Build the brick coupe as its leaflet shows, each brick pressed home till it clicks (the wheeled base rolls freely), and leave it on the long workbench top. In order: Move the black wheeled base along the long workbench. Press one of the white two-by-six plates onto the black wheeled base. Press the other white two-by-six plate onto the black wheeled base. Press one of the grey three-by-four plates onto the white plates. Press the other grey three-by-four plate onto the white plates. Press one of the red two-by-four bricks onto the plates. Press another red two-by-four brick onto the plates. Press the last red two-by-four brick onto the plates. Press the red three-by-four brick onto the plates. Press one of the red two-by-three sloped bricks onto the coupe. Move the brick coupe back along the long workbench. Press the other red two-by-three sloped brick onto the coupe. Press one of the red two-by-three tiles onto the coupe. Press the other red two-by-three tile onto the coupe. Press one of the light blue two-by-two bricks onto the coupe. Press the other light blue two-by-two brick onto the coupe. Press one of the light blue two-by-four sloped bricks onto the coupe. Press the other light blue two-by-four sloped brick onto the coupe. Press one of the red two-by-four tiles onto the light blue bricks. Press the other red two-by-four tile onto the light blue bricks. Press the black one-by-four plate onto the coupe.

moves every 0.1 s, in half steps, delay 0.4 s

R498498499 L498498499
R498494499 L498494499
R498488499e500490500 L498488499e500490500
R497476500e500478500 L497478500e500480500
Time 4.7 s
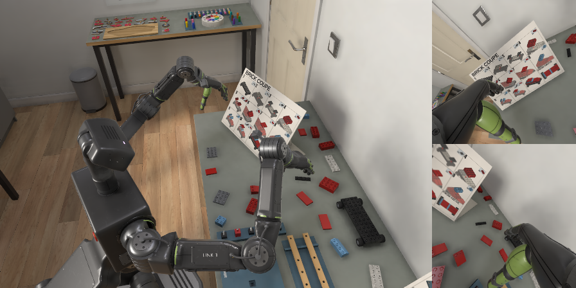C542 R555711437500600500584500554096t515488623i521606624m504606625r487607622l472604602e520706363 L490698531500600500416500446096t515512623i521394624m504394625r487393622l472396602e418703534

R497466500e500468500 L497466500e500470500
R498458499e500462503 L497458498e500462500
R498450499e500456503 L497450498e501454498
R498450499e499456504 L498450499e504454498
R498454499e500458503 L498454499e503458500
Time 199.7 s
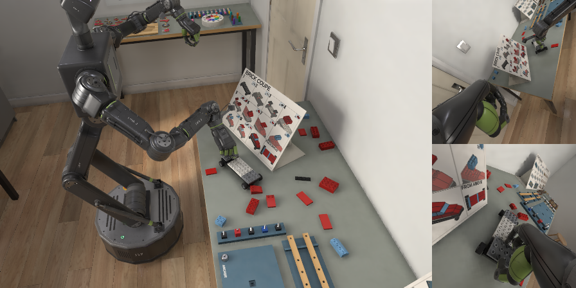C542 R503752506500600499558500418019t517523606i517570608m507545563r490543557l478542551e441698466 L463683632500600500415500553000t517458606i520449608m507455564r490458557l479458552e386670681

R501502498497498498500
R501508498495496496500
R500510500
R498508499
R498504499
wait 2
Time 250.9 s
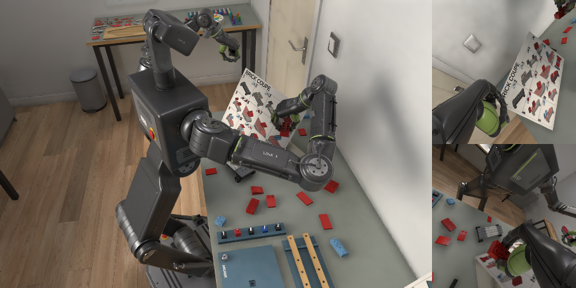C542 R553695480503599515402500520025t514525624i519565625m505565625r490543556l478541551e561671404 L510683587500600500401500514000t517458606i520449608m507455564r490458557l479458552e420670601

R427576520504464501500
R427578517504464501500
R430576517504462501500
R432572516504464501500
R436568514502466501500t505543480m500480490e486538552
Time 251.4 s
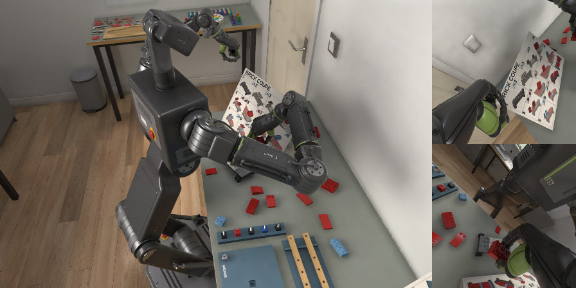C542 R533718486497598518401500485025t513525624i519565625m505565626r490543556l478541551e561684412 L510683587500600500401500514000t517458606i520449608m507455564r490458557l479458552e420670601

R449560511502472501500e486530542
R468550506503482500500
R484532501
R494512498502498501500
hold
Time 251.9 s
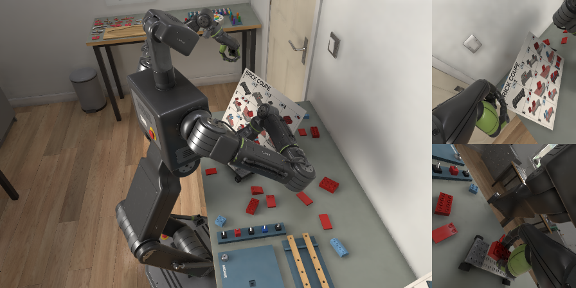C542 R514739491489598519412500452025t511526624i519565625m505566626r490543556l478541551e557697426 L510683588500600500401500514000t517458606i520449608m507455564r490458557l479458552e420670601

hold
hold
R506506492494502501500
R508514486490504500500t507543480
R506510489493502500500
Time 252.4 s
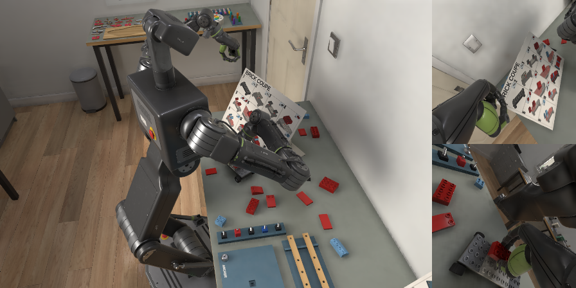C542 R509747492487597519417500445025t511526624i519565625m504566626r490543556l478541551e555700430 L510683587500600500401500514000t517458606i520449608m507455564r490458557l479458552e420670601

R502502494497500500500
hold
hold
hold
hold
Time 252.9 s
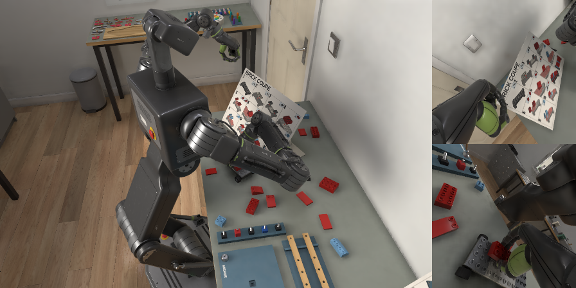C542 R510749491487598514416497446025t511526624i519565625m504566625r490543556l478541551e554701429 L510683588500600500401500514000t517458606i520449608m507455564r490458557l479458552e420670601

R500498500
R500500500
R500502500
R500504497
R500506497
R502510497
R501514498
R500518497
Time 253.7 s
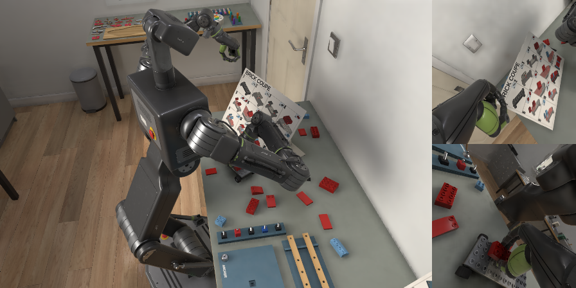C542 R510749491487598514416497446025t511526624i519565625m504566625r490543556l478541551e554701430 L510683588500600500401500514000t517458606i520449608m507455564r490458557l479458552e420670601

R501522496
R501524496t509544479i501476491m501479490
R501526496
R501530496
R500498497500500500500
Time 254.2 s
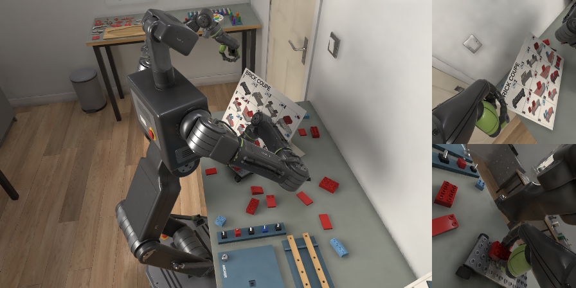C542 R510750491487598515416497446025t511525624i519565625m504566625r490543556l478541551e554701430 L509683587500600500401500514000t517458606i520449608m507455564r490458557l479458552e420670601

R501498496
hold
hold
R500500497498500499500
hold
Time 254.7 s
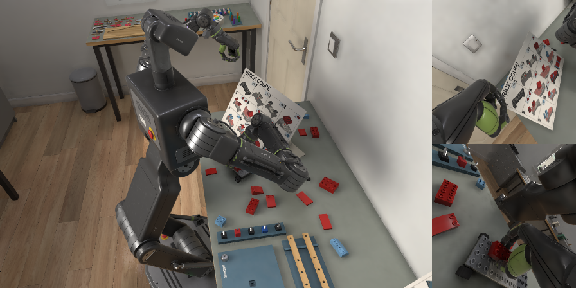C542 R510750491487598515416498446025t512525624i522565626m504566625r490543556l478541551e554701429 L509683587500600500401500514000t517458606i520449608m507455564r490458557l479458552e421671601

hold
R500502497
hold
hold
hold
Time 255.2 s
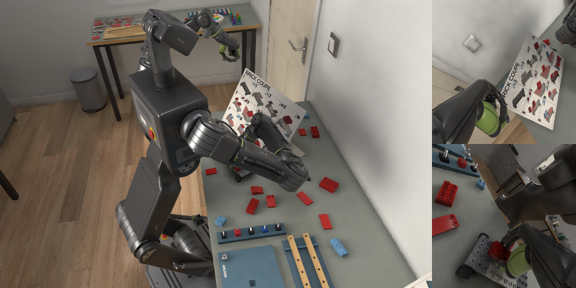C542 R510750491487598515416497446025t512525624i522565626m504566625r490543556l478541551e554702430 L510683588500600500401500514000t517458606i520449608m507455564r490458557l479458552e420670601

hold
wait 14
R500498497
hold
hold
hold
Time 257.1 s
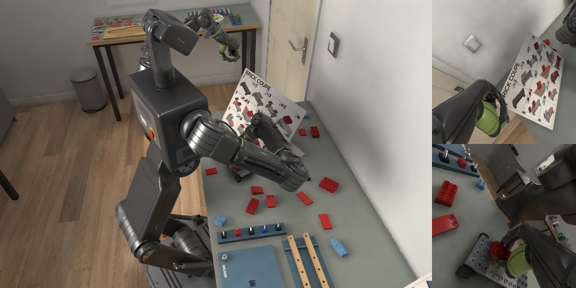C542 R510750491487598515416497446025t512525624i522565626m504566625r490543556l478541551e554702430 L510683588500600500401500514000t517458606i520449608m507455564r490458557l479458552e420670601

Rt506543481i498477491
R500500497t503522494i499488497m501490496
R501500496t500499500i499500500m500500501
R502502494t500498500i499502500m499502500
R501502496t500496500i500504500m499504500
Rt501491499i501512499m500512499r500498502l500499502
Rt503491500m501511500r500499504l501497503
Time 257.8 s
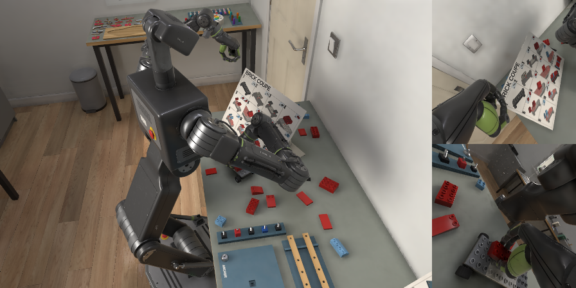C542 R510750491487598515416497446025t512525624i523565626m505566625r490543556l478541551e554702430 L510683588500600500401500514000t517458606i520449608m507455564r490458557l479458552e420670601

Rt503493500i501506500m502505500r500497504l501498505
Rt502500500r500499505
Rr500500504l500499503
Rt500503501r500500504l500500502
R500486497500502500500r500500502l500500502
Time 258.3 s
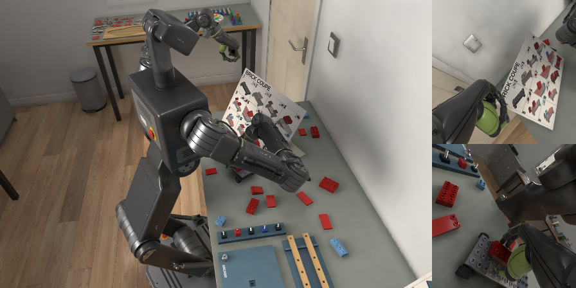C542 R511751491487598515416497446046t513516624i523576625m504577625r490542558l478540553e554702429 L510683588500600500401500514000t517458606i520449608m507455564r490458557l479458552e420670601

R504468498498504499500r500500502
R512458504498514499500r500500502l501500501
R518456509498526499500
R523458513498532499500
R528458513498534499500
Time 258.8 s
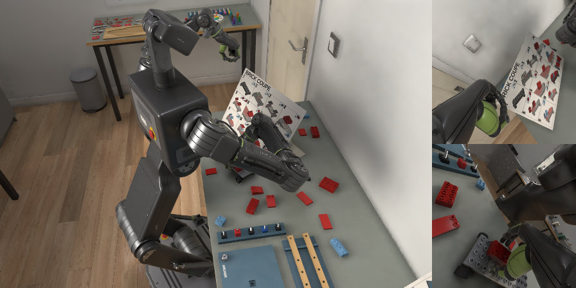C542 R510750491487598514416497446046t515516625i523577626m506577625r490540564l478539558e554701429 L510683588500600500401500514000t517458606i520449608m507455564r490458557l479458552e420670601

R530458513497536498500
R529458512497536498500
R526458515498536499500
R526460515497536500500
R526460515497536500500
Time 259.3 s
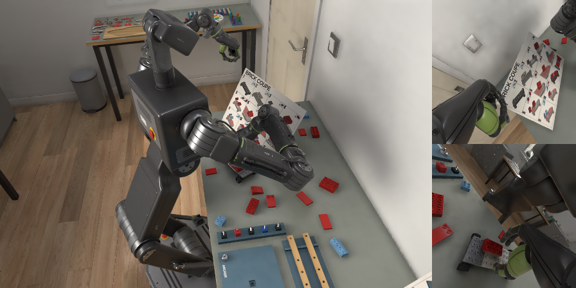C542 R516738494492599515406497467045t515517625i523577626m506577625r490540566l479539559e557697426 L510683588500600500401500514000t517458606i520449608m507455564r490458557l479458552e420670601

R528456513496536499500
R528456513496536499500
R526458515498536499500
R525458517498536499500
R526456515497536500500e510472493
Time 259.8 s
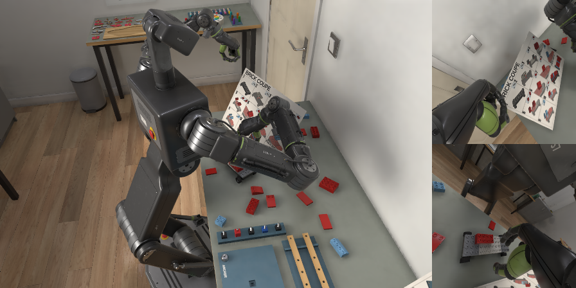C542 R524727498498599513400497502045t515517625i523577626m506577625r490540566l479539559e559692423 L510683588500600500401500514000t517458606i520449608m507455564r490458557l479458552e420670601

R528456513497536500500
R528458513497536500500
R529458515499536502500
R529456515499536502500
R529458515497536500500
